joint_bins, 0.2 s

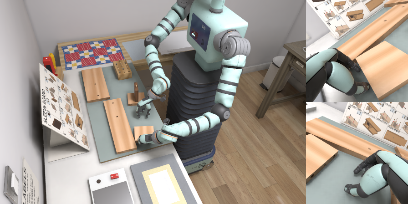R joints 63 -2 -84 69 41 -85 146, 438 164 896, 10 34 -94, 96 -28 1, 17, tips 12 19 104, 13 60 105, 5 36 62. L joints 16 29 5 79 82 -81 4, 485 326 888, -10 -34 -93, -96 28 0, 17, tips 13 -18 105, 13 -60 106, 5 -37 62. Torso joints 368. Base. Camera 746 980 1867, -29 -65 -70, -93 36 5

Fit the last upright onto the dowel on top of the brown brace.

128 128 128 128 128 128 128 54 128 128 128 128 128 128 128 128 128 127 127 127 131 126 128 130 57 128 128 128 128 128 128 128 128 128 128 128 128 128
